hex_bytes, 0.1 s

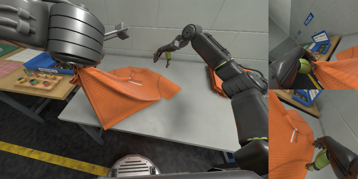R 170 350 544, -1 100 0, -74 -1 67, 73, tips 15 3 125, 21 91 126, 4 90 125, -12 91 122, -27 92 108. L -190 187 286, -29 90 31, 61 43 -66, 0, tips 12 -46 121, 22 -55 126, 2 -56 126, -12 -49 122, -28 -51 109. Base. Head -3 48. Camera 1323, -1 74 67, 100 1 0

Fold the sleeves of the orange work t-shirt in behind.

7FE8198098008008003D38008008008008008008008008008008008008008008008007E9816800800800FFF8008008008008008008008008008008008008008008008B891A887800800
